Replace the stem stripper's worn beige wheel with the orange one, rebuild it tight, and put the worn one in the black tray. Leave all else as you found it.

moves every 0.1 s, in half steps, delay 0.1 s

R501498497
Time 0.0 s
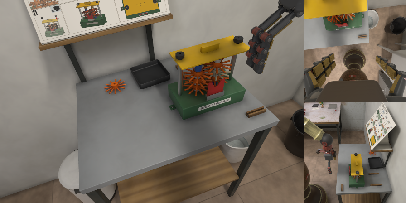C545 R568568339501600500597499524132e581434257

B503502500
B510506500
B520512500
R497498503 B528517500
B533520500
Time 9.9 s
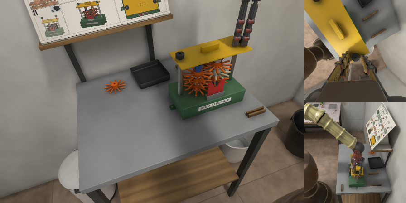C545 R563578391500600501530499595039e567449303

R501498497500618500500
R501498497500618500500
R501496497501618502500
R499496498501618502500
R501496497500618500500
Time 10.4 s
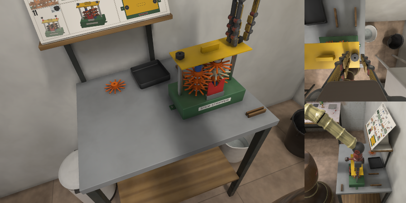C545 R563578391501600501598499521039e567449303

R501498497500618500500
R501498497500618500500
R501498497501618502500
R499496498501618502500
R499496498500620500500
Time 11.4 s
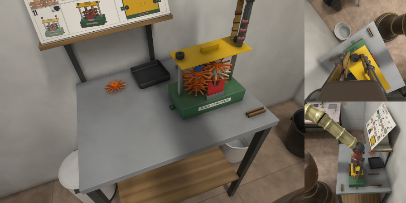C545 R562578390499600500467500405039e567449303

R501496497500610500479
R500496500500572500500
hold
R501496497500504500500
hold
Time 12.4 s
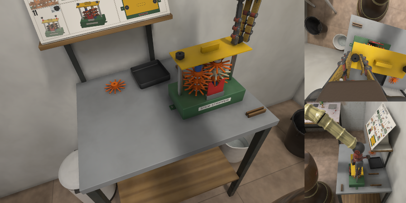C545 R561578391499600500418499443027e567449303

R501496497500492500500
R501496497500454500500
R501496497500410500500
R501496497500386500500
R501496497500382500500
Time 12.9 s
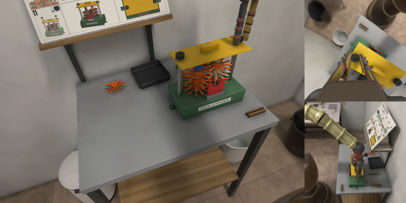C545 R561578390499600500448499414026e567449303

R501496497500382500500
R501496497500382500500
R501496497500382500500
R500496496500380500500
R500496496502380499500
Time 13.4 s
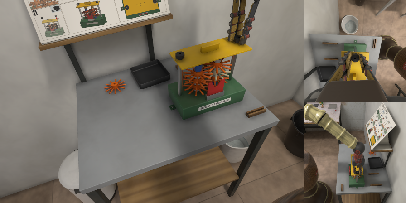C545 R562578390500600499549499413026e567449304

R502496495500382500500
R502496495500382500500
R502496495500382500500
R502494493500382500500
R502494495500382500500
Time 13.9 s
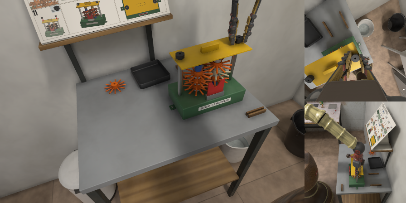C545 R563578391501600500600499499026e567449303

R502496495500380500500
R504496494500380500500
R504496494500382500500
R504496494500382500500
R504496494500382500500
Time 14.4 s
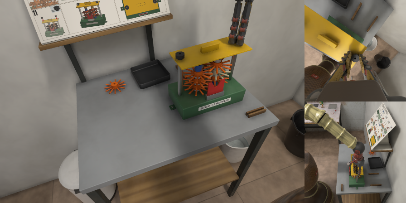C545 R562578392500600501550499587026e567449303

R504496494500380500500
R504496494500380500500
R505496496500382500500
R505496496502382499500
R505496496502382499500
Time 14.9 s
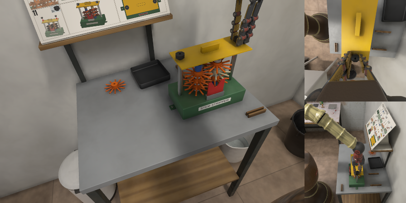C545 R561578392499600501449499586026e567449303

R505496496502382499500
R503494497502388499514
R503494497502428499512
R503494497502472499500
Re497498516
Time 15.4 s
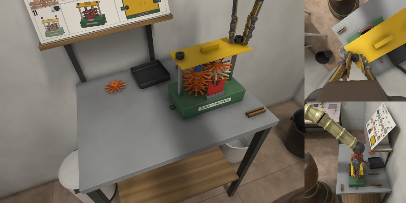C545 R561578391499600500402499518027e567449303

hold
R502498499500500500500
R500500500
hold
hold
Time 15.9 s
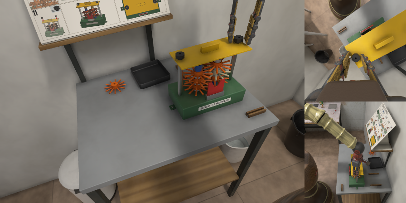C545 R561577391499600500402499518039e567449303

hold
R501496497500548500500
R499498498500594500500
R499498498500618500500
R501498497500618500500
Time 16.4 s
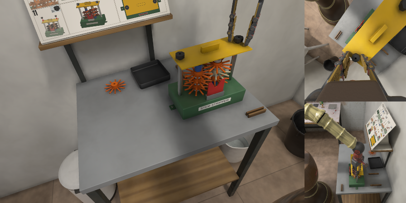C545 R561578391500600501417499557039e567449303

R502496499500618500500
R501496497500618500500
R501498497500618500500
R501498497500618500500
R501496497500618500500
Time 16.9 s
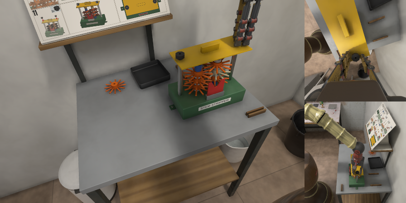C545 R562578391500600501509499600039e567449303

R501496497500620500500
R501496497500620500500
R500496500500618500500
R500496500500618500500
R499498498500618500500
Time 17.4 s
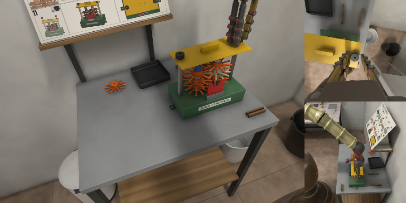C545 R563577391501600500591499541039e567449303

R501498497501618502500
R501496497501618502500
R501496497500618500500
R501496497500618500500
R501498497500618500500
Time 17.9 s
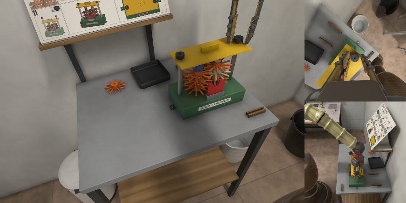C545 R563577390500600500581499441039e567449303

R500496496500618500500
R499496496500618500500
R499496498500620500500
R501498497501620502500
R501496497501618502500
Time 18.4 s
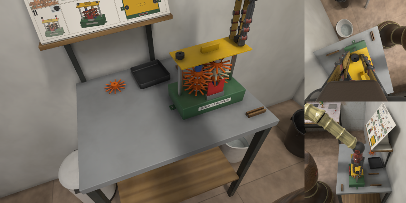C545 R562577390500600499488499401039e567449303

R501496497500618500500
R502496499500610500479
R500498500500572500500
R499496498
hold
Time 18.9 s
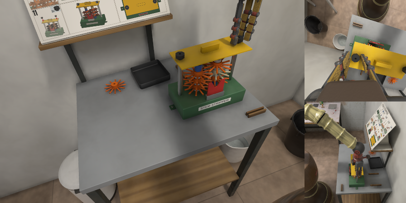C545 R561578391499600500418499443039e567449303

hold
hold
hold
hold
hold
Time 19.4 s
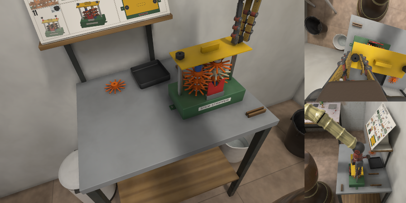C545 R561577390499600500418499443027e567449303

hold
R502498499500492500500
R502498499500454500500
R501498497500412500500
R501498497502386499500
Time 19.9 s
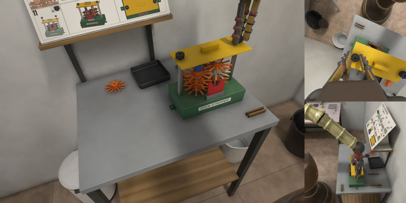C545 R561577390499600500432499427027e567449303

R501498497502382499500
R501498497500382500500
R501498497500382500500
R501498497502380499500
R501498497502380499500
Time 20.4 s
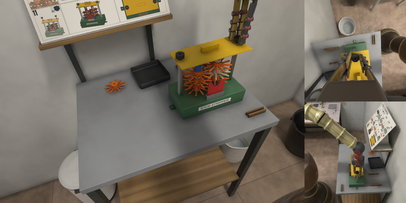C545 R562577390500600499529499404027e567449303

R500498496500382500500
R500496496500382500500
R500496496500382500500
R500496496500382500500
R502496495500380500500
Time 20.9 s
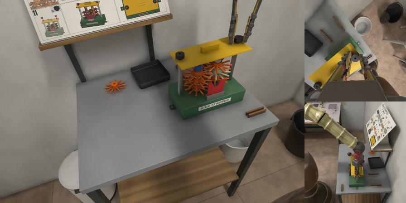C545 R563577391501600500598499478027e567449303

R502496495500380500500
R502498495500382500500
R502498495500382500500
R502498495500382500500
R504498494500382500500
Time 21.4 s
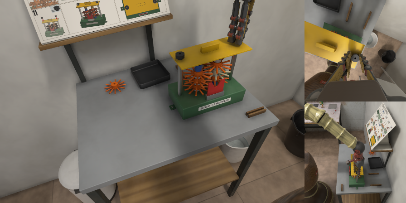C545 R562577392500600501567499575027e567449303

R504498494500380500500
R505496496500380500500
R505496496500382500500
R506496498500382500500
R506496498502382499500
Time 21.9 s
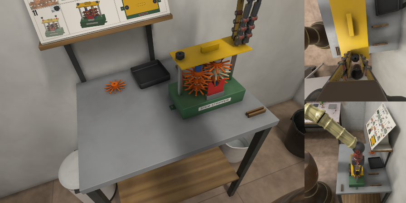C545 R562577392500600501468499595027e567449303

R506496498502382499500
R504496499502382499500
R504496499502388499514
R504496499502428499512
R504496499500472500500
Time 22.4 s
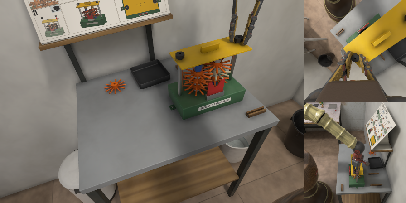C545 R561577391499600500403499523027e567449303

hold
R504496499502500499500
hold
hold
hold
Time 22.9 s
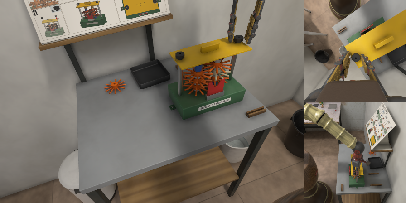C545 R562577391499600501402499518039e567449303

R499498498500548500500
R499498498500594500500
R499498498500616500500
R500496500500618500500
R500496500500620500500
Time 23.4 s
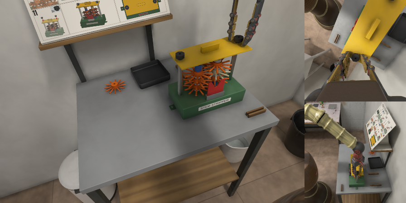C545 R562577392500600501431499572039e567449303

R500496500501618502500
R501496497501618502500
R501496497500618500500
R501496497500618500500
R499498498500618500500
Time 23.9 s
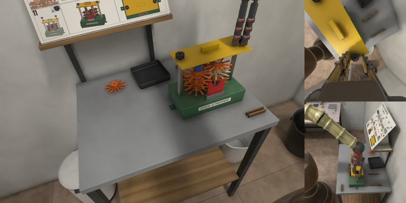C545 R562577392500600501529499596039e567449303

R500498496500620500500
R500498496500618500500
R501496497500618500500
R499498498501618502500
R499498498501618502500
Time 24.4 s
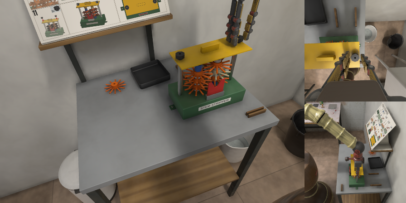C545 R563577391501600500598499521039e567449303

R501498497500618500500
R502496499500618500500
R501496497501620502500
R501496497501620502500
R501496497500618500500
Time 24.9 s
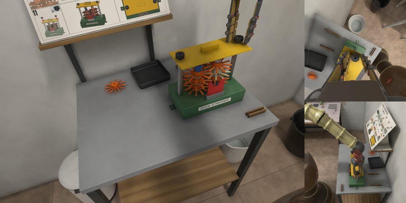C545 R562577390500600500566500425039e567449303

R501498497500618500500
R501498497500618500500
R501498497501618502500
R501496497501618502500
R501496497500618500500
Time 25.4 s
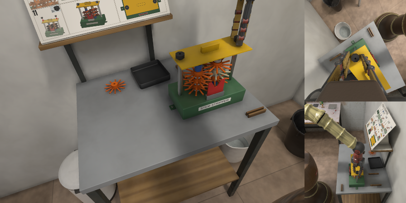C545 R562578390499600500468500405039e567449303

R501496497500610500479
R499498498500572500500
hold
R501496497500504500500
R501496497
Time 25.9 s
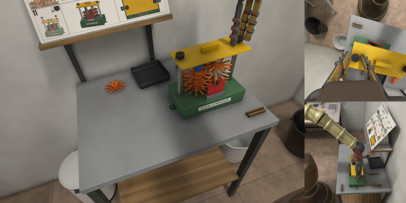C545 R561578391499600500418499443038e567449303

hold
hold
hold
hold
hold
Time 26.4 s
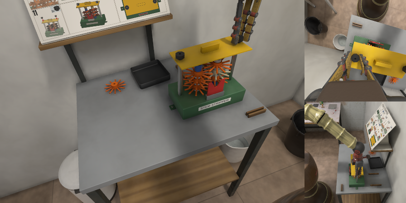C545 R561577390499600500418499443027e567449303

R502496499500492500500
R502496499500454500500
R500498500500410500500
R499496498500386500500
R499496498502382499500
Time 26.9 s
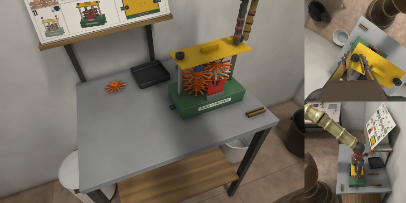C545 R561577390500600499448499414026e567449303

R499496498500382500500
R499496498500382500500
R499496498500382500500
R499496496500382500500
R500496496500380500500
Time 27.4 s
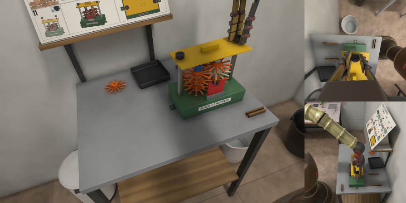C545 R562577390500600499549499413026e567449303

R500496496500380500500
R500496496500382500500
R500496496500382500500
R500496496500382500500
R502498495500382500500
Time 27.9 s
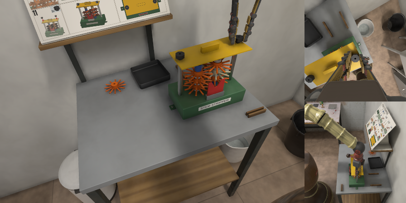C545 R563577391501600500600499500026e567449303

R502498495500380500500
R502498495500380500500
R502498495500382500500
R504498494500382500500
R504498494500382500500
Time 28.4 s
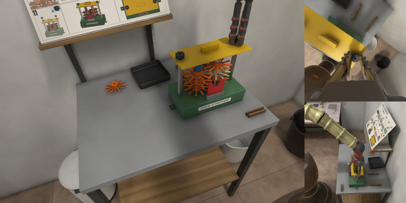C545 R562577392500600501550499587026e567449303

R505498496500382500500
R505498496500382500500
R505498496500380500500
R506498498500380500500
R504496499500382500500
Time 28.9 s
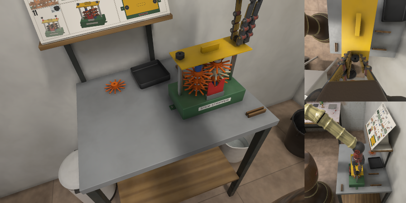C545 R561577392500600501448499586026e567449303

R504496499500382500500
R504496499502390499515
R504496499502428499512
R504496499500470500500
hold
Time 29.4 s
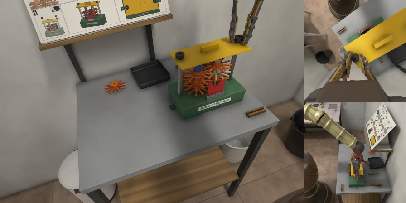C545 R561577391499600501402499518026e567449303

hold
hold
hold
hold
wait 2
R499498498500548500500
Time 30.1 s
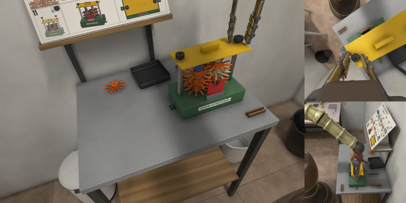C545 R561577391499600500402499518039e567449303

R499496498500596500500
R501496497500620500500
R501496497500620500500
R501498497500620500500
R499498498500620500500
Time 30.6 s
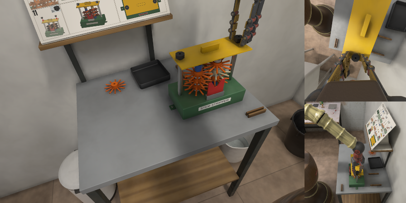C545 R562577392500600501449499586039e567449303

R500498500500620500500
R502498499500620500500
R501496497500620500500
R501496497500620500500
R501496497500620500500
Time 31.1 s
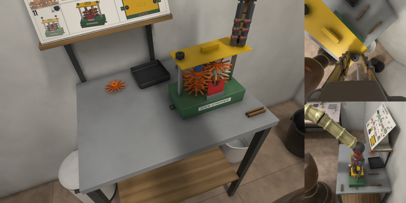C545 R563577392501600501551499586039e567449303

R501498497500620500500
R501496497500620500500
R499496498501620502500
R501496497501620502500
R501498497500620500500
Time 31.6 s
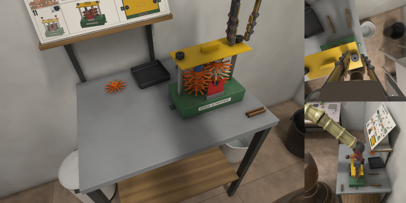C545 R563577391500600500600500496039e567449303

R501496497500620500500
R499496498500620500500
R501496497500620500500
R501498497500620500500
R501498497501620502500
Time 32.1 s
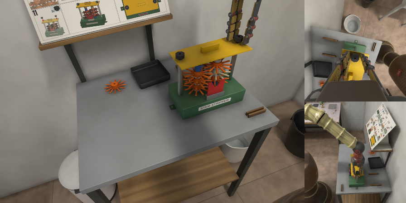C545 R562577390500600499544499410039e567449303

R499498498501612502479
R499496498500572500500
R499496498500528500500
hold
hold
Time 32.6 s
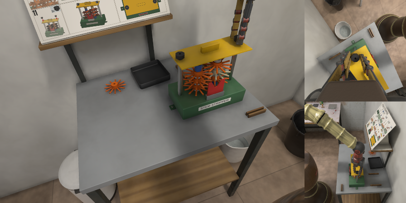C545 R562577390499600500482500402030e567449303

hold
hold
hold
hold
hold
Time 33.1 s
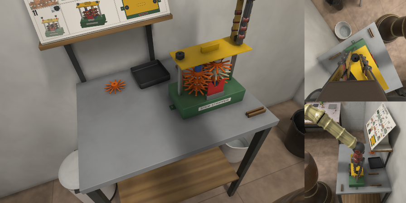C545 R562577390499600500482500402027e567449303

R501496497500492500500
R501496497500452500500
R501496497500406500500
R499496498500382500500
R499496498500378500500
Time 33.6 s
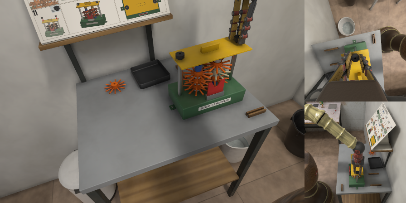C545 R562577390500600499525500403026e567449303

R501496497500378500500
R501494497502378499500
R501494497502378499500
R501494497500376500500
R501494497500376500500
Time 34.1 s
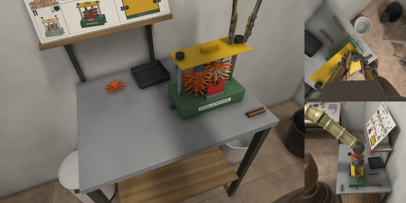C545 R563577391500600500597500478026e567449303

R501492497502376499500
R501492497502378499500
R501492497500378500500
R501492497500378500500
R501490497502376499500
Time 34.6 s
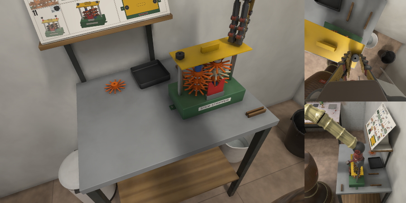C545 R562577392500600500564500576026e567449303

R501490497502376499500
R504490499500376500500
R504488499500378500500
R503488497502378499500
R501496497502378499500
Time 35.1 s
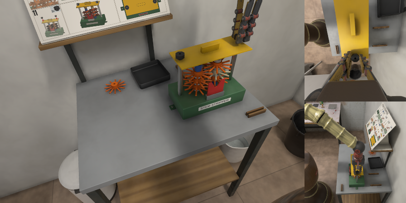C545 R562576392500600501461499592026e567449302

R501496497500384500500
R501488497500426500500
R499478498500470500500
R499480498
hold
